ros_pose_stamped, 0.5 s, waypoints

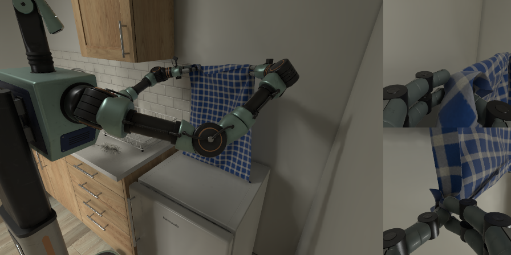R 647 -497 559, 80 60 -10, -60 80 2, 0, tips 0 -6 146, 12 4 148, -12 3 147. L 744 -147 525, 43 -88 19, -90 -43 3, 0, tips 0 6 147, 12 -5 147, -12 -6 148. Camera -232 -759 683, 76 50 -41, 56 -83 2
right_pose: {position: {x: 0.6475, y: -0.4971, z: 0.5587}, orientation: {x: -0.227, y: 0.705, z: 0.220, w: 0.635}}
right_gripper: {position: 0.0000}
right_thumb: {thumb_x: 0.0000, thumb_y: -0.0061, thumb_z: 0.1455}
right_index: {index_x: 0.0115, index_y: 0.0042, index_z: 0.1482}
right_middle: {middle_x: -0.0115, middle_y: 0.0035, middle_z: 0.1467}
left_pose: {position: {x: 0.7436, y: -0.1472, z: 0.5252}, orientation: {x: 0.544, y: -0.329, z: 0.649, w: 0.418}}
left_gripper: {position: 0.0000}
left_thumb: {thumb_x: 0.0000, thumb_y: 0.0058, thumb_z: 0.1467}
left_index: {index_x: 0.0115, index_y: -0.0049, index_z: 0.1470}
left_middle: {middle_x: -0.0115, middle_y: -0.0062, middle_z: 0.1476}

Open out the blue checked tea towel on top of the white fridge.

right_pose: {position: {x: 0.6476, y: -0.4974, z: 0.5586}, orientation: {x: -0.227, y: 0.706, z: 0.220, w: 0.634}}
right_thumb: {thumb_x: 0.0000, thumb_y: 0.0170, thumb_z: 0.1320}
right_index: {index_x: 0.0115, index_y: -0.0167, index_z: 0.1365}
right_middle: {middle_x: -0.0115, middle_y: -0.0150, middle_z: 0.1370}
left_pose: {position: {x: 0.7436, y: -0.1472, z: 0.5254}, orientation: {x: 0.544, y: -0.329, z: 0.649, w: 0.418}}
left_gripper: {position: 0.0001}
left_thumb: {thumb_x: 0.0000, thumb_y: -0.0211, thumb_z: 0.1305}
left_index: {index_x: 0.0115, index_y: 0.0148, index_z: 0.1364}
left_middle: {middle_x: -0.0115, middle_y: 0.0145, middle_z: 0.1370}
